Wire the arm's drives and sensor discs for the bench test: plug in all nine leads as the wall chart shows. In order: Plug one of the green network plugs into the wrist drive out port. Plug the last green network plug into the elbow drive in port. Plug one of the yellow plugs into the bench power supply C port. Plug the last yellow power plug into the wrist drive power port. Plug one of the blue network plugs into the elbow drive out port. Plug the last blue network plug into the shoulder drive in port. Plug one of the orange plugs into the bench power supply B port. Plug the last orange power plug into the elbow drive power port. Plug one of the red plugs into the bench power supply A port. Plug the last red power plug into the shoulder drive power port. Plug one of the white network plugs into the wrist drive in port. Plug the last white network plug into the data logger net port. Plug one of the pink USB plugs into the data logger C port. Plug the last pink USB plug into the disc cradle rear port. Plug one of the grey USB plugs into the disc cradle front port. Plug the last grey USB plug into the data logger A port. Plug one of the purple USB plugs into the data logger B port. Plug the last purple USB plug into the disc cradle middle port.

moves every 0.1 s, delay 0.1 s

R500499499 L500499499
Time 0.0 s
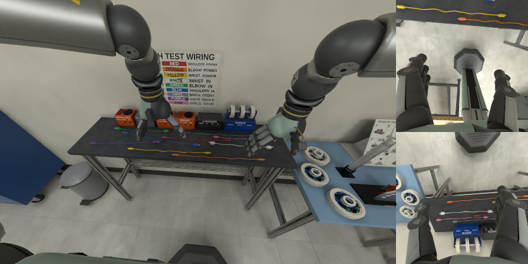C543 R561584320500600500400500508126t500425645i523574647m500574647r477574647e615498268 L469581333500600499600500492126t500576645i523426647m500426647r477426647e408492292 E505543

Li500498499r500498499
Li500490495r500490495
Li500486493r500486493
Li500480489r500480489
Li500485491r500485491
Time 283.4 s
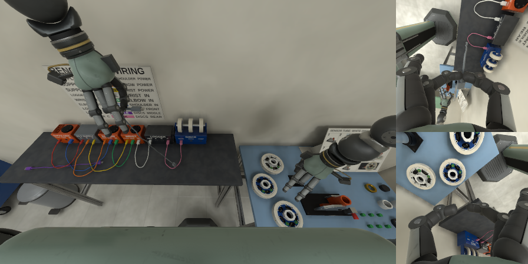C551 R600632303482598506441494419016t500483629i523603629m500516631r477599633e646550234 L447561320519598495493506600000t500510630i523422645m500494632r477423645e382496271 E500551

L490531496i500501500m500512492e489514502
L511543500500499501500t500493496m500511493e497514516
L523548502500497501500t500494496m500509494e503513523
L526547503500495500500t500493496m500511493e506515528
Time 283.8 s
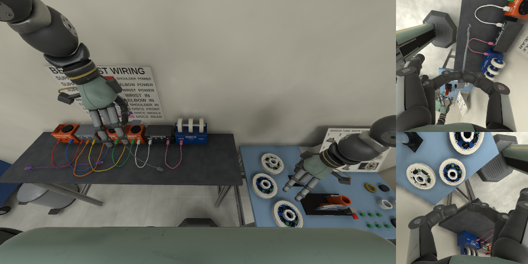C551 R600632303482598506441494419016t500483629i523603629m500516631r477599633e647550235 L446576320518598495492506599000t500509630i523423645m500494632r477422645e378501271 E500551

L527546503500494500500t500492495m500512492
L527546503501493499500m500514491
L527545504501492499500t500491494m500515490
L527545505501490499500t500490493m500516488
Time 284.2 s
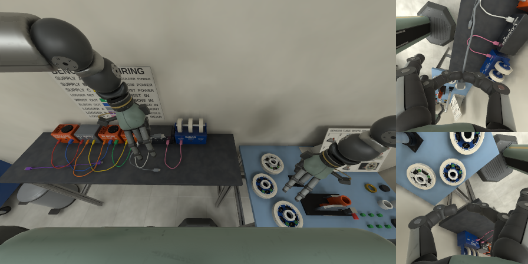C551 R600633303482598506441494419016t500483629i523603629m500516631r477599633e646550234 L457597321518598497483507598000t500509630i523423645m500495632r477422645e381507284 E500551

L527539508501487499500
L528535511501483500500e526512531
L527530512501482500500e529511529
L526528512501481499500e526513526
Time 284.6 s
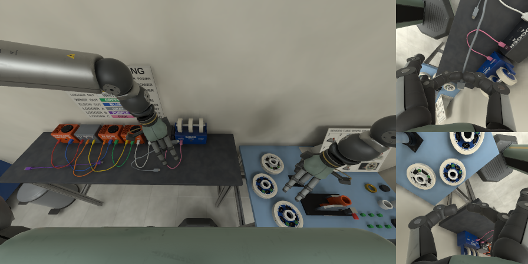C551 R600632303482598506441494419016t500483629i523603629m500516631r477599633e646550234 L470614325518598501462506592000t500509630i523423645m500495631r477422645e391513298 E500551

L525526512501481499500
L524526512500481499500
L524526511500481499500
L523526511501481500500
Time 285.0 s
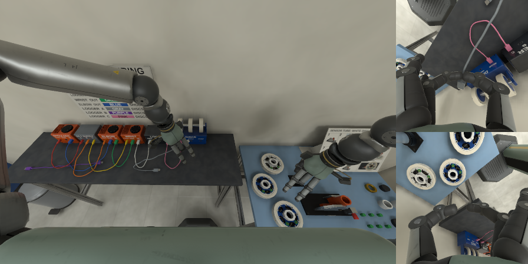C551 R600632303482598506441494419016t500483629i523603629m500516631r477599633e646550234 L481626331517598505437507578000t500509629i523423645m500495631r477422645e403520309 E500551

L521526511501482500500
L520527511501482499500
L518528510501482499500e527521514
L516529510501481500500e528522513
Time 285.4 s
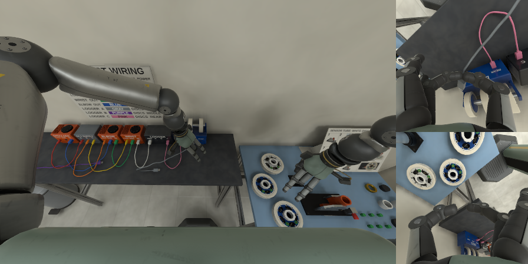C551 R600632303482598506441494419016t500483629i523603629m500516631r477599633e646550234 L490638337515598511418506557000t500509629i523423645m500495631r477422645e414529317 E500551

L515528510500482500500e527524511
L515528510500482499500e526525509
L515529510501481499500e525524507
L515529510501482499500t500491494m500515490
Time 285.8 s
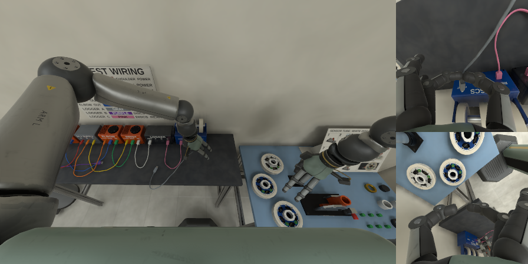C551 R600633303482598506441494419016t500483629i523603629m500516631r477599633e646550234 L497651341511598514406506532000t500509629i523423645m500495631r477422645e426539321 E500551

L514528511500482499500t500490493m500516489
L512524512500484499500
L508518510500488499500
L504510507500493499500
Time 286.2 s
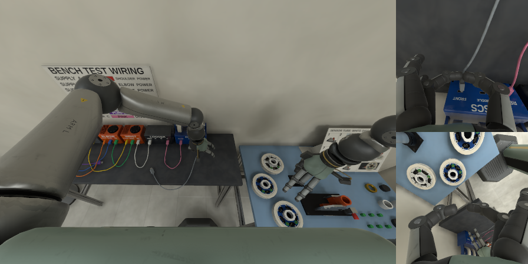C551 R600632303482598506441494419016t500483629i523603629m500516631r477599633e646550234 L504663347508598516401507507000t500509629i523423645m500495631r477422645e436550323 E500551

L501504503500497499500t500491494m500514490
L500502500501499499500t500494496m500510494r500501500
L499501500501499499500t500495497m500508495
hold
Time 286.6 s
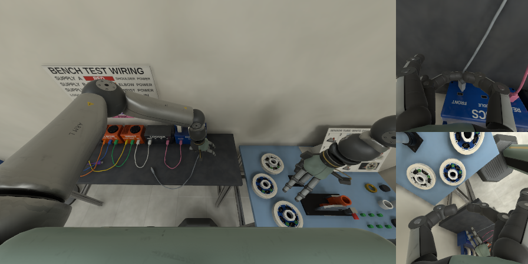C551 R600632303482598506441494419016t500483629i523603629m500516631r477599633e646550234 L505665348508598517400508502000t500509630i523423645m500495632r477423645e438553323 E500551

Lr500499500
hold
hold
L499499498500501501500
L499499497501503502500
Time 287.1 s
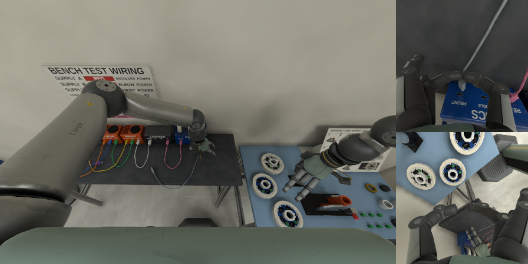C551 R600632303482598506441494419016t500483629i523603629m500516631r477599633e646550234 L505665348508598517400508502000t500509630i523423645m500494632r477422645e438553323 E500551

L499500495501508502500
L499501492501513501500
L498502491500515500500
L498502490500516500500
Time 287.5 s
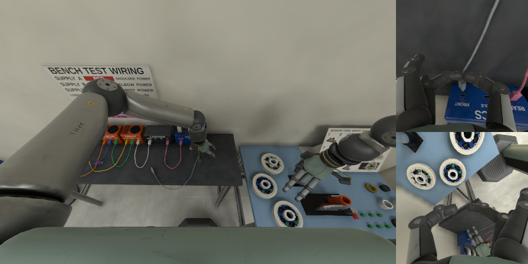C551 R600632303482598506441494419016t500483629i523603629m500516631r477599633e645550234 L504666347508598517401506513000t500509630i523423645m500494632r477422645e438553323 E500551

L498501490500517500500e497495500
L499501490500517500500e498495500
L499503491500516500500e499496500
L499506491500515500500
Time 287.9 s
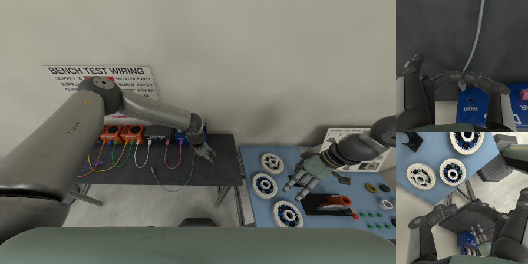C551 R600632303482598506441494419016t500483629i523603629m500516631r477599633e646550234 L504667343512598514407506537000t500509630i523423645m500494632r477422645e437551323 E500551

L499511493500511500500
L499515495500506500500e498516499
Re500501502 L499513498e497518499
L498510498t500494496i500501501m500509494e498514499
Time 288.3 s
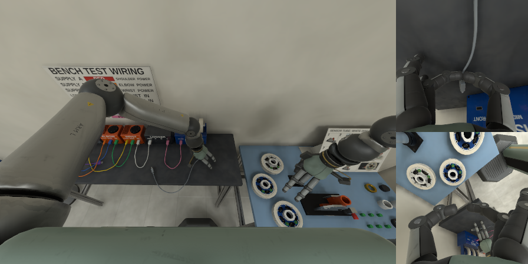C551 R600633303482598505441494419016t500483629i523603629m500516631r477599633e646550234 L504672340514598512415506552000t500509630i523421644m500494632r477422645e436554323 E500551

L498509498t500493496m500511493
Lt500492495m500512492
Lm500514491
Lt500491494m500515490
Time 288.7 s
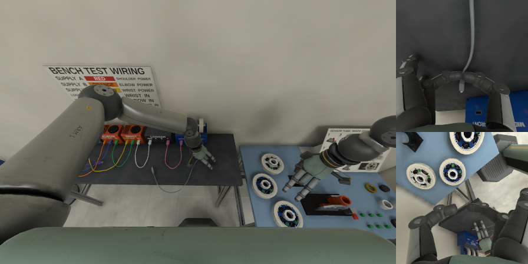C551 R600633303482598506441494419016t500483629i523603629m500516631r477599633e646550234 L504673341516598510415509552000t500509630i523417642m500494632r477422645e434557323 E500551

Lt500490493m500516488
L500506496
Li500504502m500515489r500499500
Lt500496496i500497499m500507493r500491496
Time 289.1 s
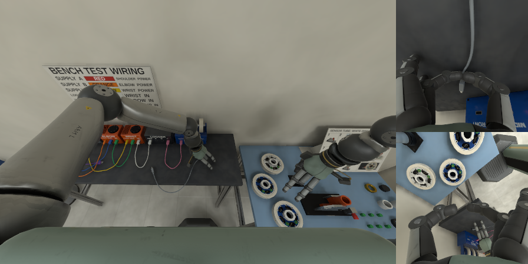C551 R600633303482598506441494419016t500483629i523603629m500516631r477599633e646550234 L504673341517598510415509552000t500509630i523417643m500495631r477422645e434557323 E500551

Lt500505498i500492495m500495497r500483491
Lt500510499i500483489m500489499r500483489
Lt500511500i500490494m500488500r500488492
L500501498502500502500t500507501i500491494r500495496
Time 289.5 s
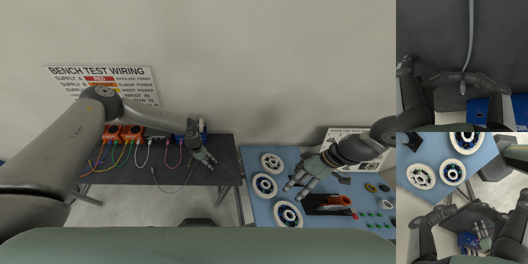C551 R600633303482598506441494419016t500483629i523603629m500516631r477599633e646550234 L504674340516598510415509552003t500512628i523408637m500491629r477407637e434557323 E500551

Lt500505502i500492493m500496501r500495496
Li500495496
L498498500t500503502i500498498r500496497
L498493500t500503502r500496496
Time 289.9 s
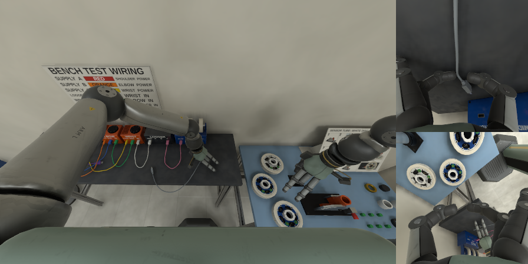C551 R600633303482598506441494419016t500483629i523603629m500516631r477599633e646550234 L504674340514598511415506553018t500518628i523398629m500482631r477402634e435557323 E500551

L499487500r500496496
L500480501t500500501
L501478502500499500500t500499500
L502482502
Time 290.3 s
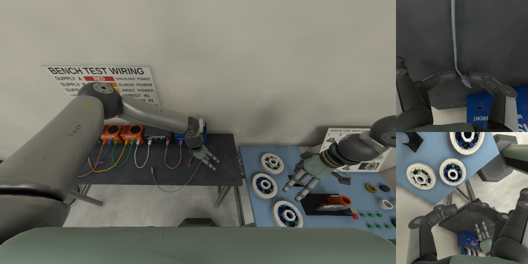C551 R600633303482598506441494419016t500483629i523603629m500516631r477599633e646550234 L504669341514598512415506552021t500521630i523398629m500482631r477398630e434554323 E500551

L502488502t500499499
L501493502
L500497501
L499498499
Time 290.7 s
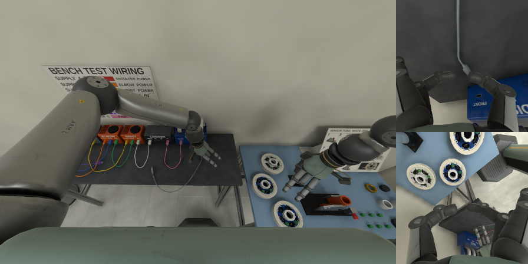C551 R600633303482598506441494419016t500483629i523603629m500516631r477599633e646550234 L505664342514598512415506552020t500520629i523398629m500482631r477397629e434551323 E500551

hold
hold
Lm500501500
Lt500496500m500504500
Lt500495500m500505500
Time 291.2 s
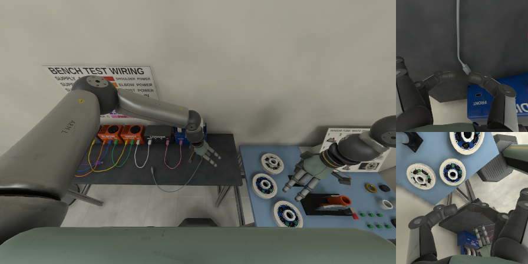C551 R600633303482598506441494419016t500483629i523603629m500516631r477599633e646550234 L505663342514598512415506552019t500519629i523398629m500482631r477397629e434551323 E500551

Lm500505500
Lt500496500m500505500
Lt500497500m500505500
Lt500497500m500505500
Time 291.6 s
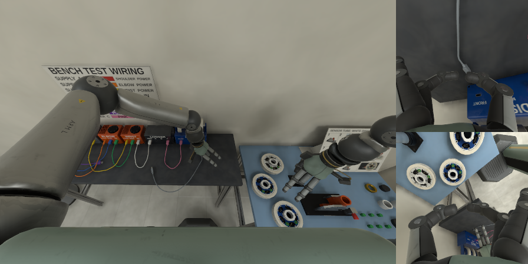C551 R600633303482598506441494419016t500483629i523603629m500516631r477599633e646550234 L505663342514598512415506552009t500515629i523398629m500488631r477397629e434551323 E500551

Lt500496500m500505500
Lt500496500m500505500
Lt500496500
Lt500495500
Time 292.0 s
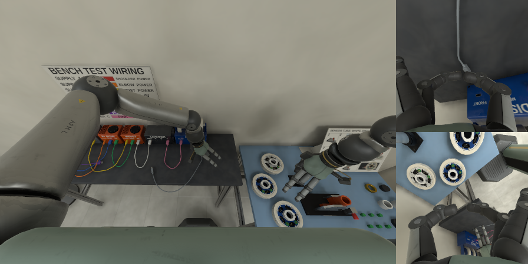C551 R600633303482598506441494419016t500483629i523603629m500516631r477599633e646550234 L505663342514598512415506552000t500511629i523398629m500493631r477397629e434551323 E500551

Lt500498499
Lt500498498i500502501m500505497r500502502
L500500500500497500500i500505504m500505497r500504504
L500501501500494500500i500506505r500505504
L502502502500490500500r500506505
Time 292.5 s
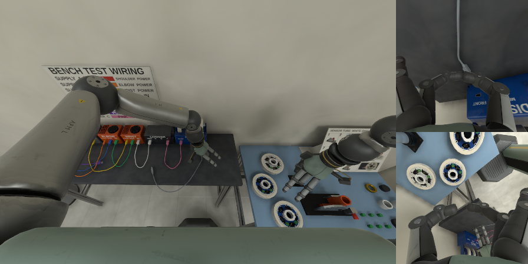C551 R600633303482598506441494419016t500483629i523603629m500516631r477599633e646550234 L505663342514598512414506550000t500509629i523400631m500495631r477399630e434551323 E500551

L503503504501486499500i500505504
L504503505501483499500i500506504r500506504e510508500
Re500501502 L504504505500481500500e513507500
L505504506500481500500i500503502m500503498r500504503e513509500
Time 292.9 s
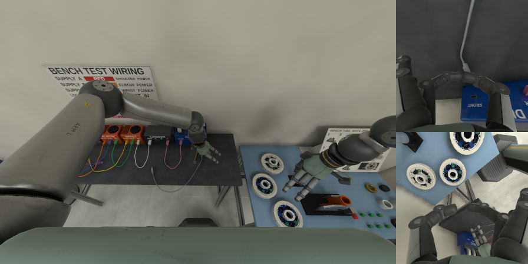C551 R600633303482598505441494419016t500483629i523603629m500516631r477599633e646550234 L507666344512598515406506532000t500509629i523406636m500495631r477405635e437554323 E500551

L505505505500482500500t500499499e514509500
L505503505501482500500i500501501r500501501e512509499
L504504504501483500500e513510499
L502505503500488500500
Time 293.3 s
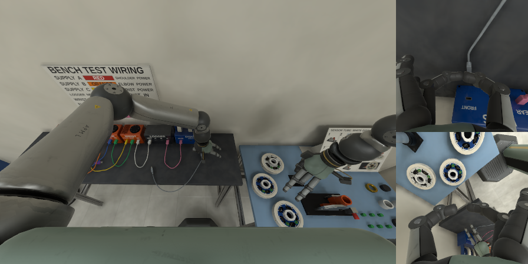C551 R600632303482598506441494419016t500483629i523603629m500516631r477599633e645550234 L509667347507598517400506505000t500510629i523409638m500495631r477408638e442557323 E500551

L501507501500493500500
L501505501
L502506500t500499499
L504504499
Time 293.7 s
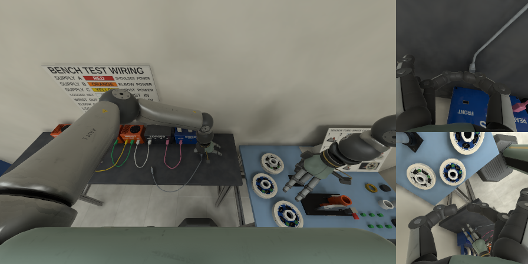C551 R600632303482598506441494419016t500483629i523603629m500516631r477599633e646550234 L510669348504598518401506492000t500510629i523409638m500496630r477409638e445560322 E500551

L506503499
L506503499t500496498i500501501m500507496r500502501
L507504499i500505503m500508495r500504502
L508505499t500493496i500506503m500511492r500505503
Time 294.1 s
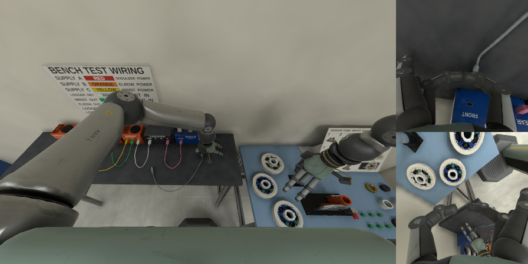C551 R600632303482598506441494419016t500483629i523603629m500516631r477599633e646550234 L513670349504598518400505492000t500510628i523409638m500496630r477409638e448561322 E500551

L508505499i500506504r500507504
L504502497t500496498i500507504m500508494r500507504
L500496495t500501500i500507504m500502498r500507504
L494488491t500502501i500504502m500499500r500505503
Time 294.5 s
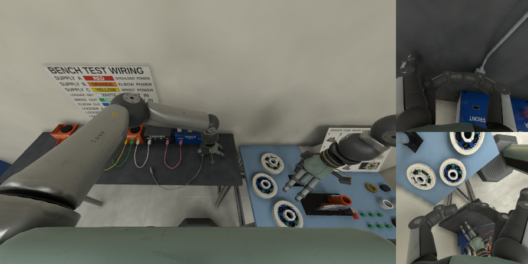C551 R600632303482598505441494419016t500483629i523603629m500516631r477599633e645550234 L516671348504598518400505492000t500509627i523415642m500497629r477416642e450562322 E500551

L489482488i500500499r500499499
L489482488t500501500i500494497r500494497
L491486490i500492496m500501499r500492495
L494490494t500496498i500493496m500507496r500493496
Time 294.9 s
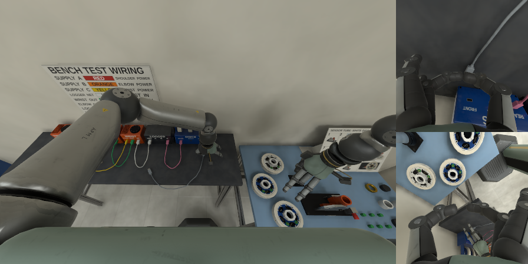C551 R600632303482598506441494419016t500483629i523603629m500516631r477599633e646550234 L513665344505598518400506492000t500511628i523418643m500495630r477418643e445558323 E500551

L496495497t500493496i500500499m500512492r500499499
L498498498i500503501m500511492r500505502
Lt500498498i500507504m500504497r500507504
Lt500502501i500507504m500498501r500507504
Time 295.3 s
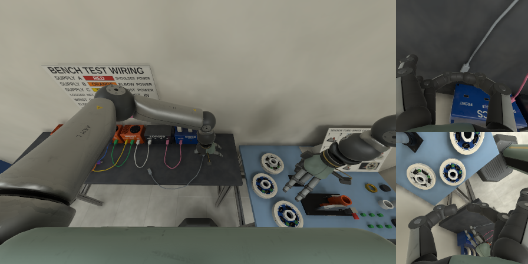C551 R600632303482598506441494419016t500483629i523603629m500516631r477599633e646550234 L511663343504598518400506492000t500510627i523414641m500497628r477414641e443557323 E500551

Li500504502r500502501
Li500498499r500497498
L497499499t500502500i500493496m500497500r500493496
L495499499t500506501i500487492m500491501r500486492
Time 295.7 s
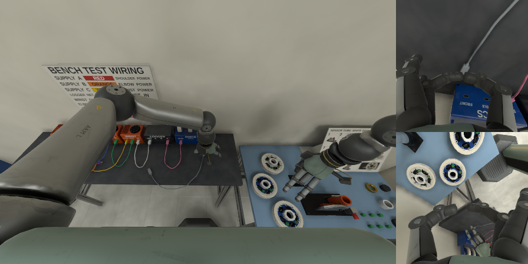C551 R600632303482598506441494419016t500483629i523603629m500516631r477599633e646550234 L511663343504598518400506492000t500511628i523419644m500495629r477419644e443557323 E500551

L494499499t500510501i500484490m500486501r500484490e498498500
L495499499i500484489r500487491e499498500
L496499499r500490492e499499500
L496499499t500502500e499500500
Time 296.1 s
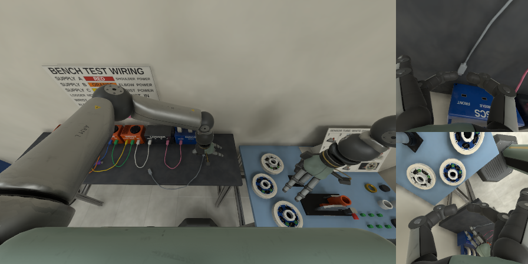C551 R600633303482598506441494419016t500483629i523603629m500516631r477599633e646550234 L509663343504598518400506492017t500519629i523402633m500484630r477403634e442557323 E500551

L497499499r500497497e499500500
Lm500501500e501501500
Lt500499501m500501500
hold
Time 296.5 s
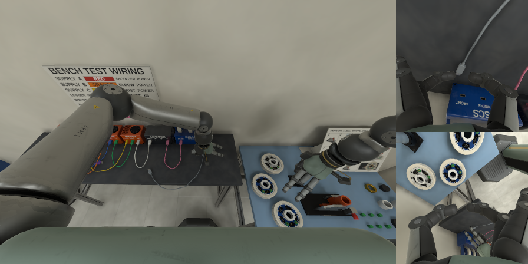C551 R600633303482598505441494419016t500483629i523603629m500516631r477599633e646550234 L509663343504598518400506492022t500521628i523399630m500481631r477398630e441556323 E500551

hold
L499500499500502500500
L499502499500504500500t500497499i500500499m500505498r500502502
L499506500500508500500t500498500i500499499m500502500r500499500
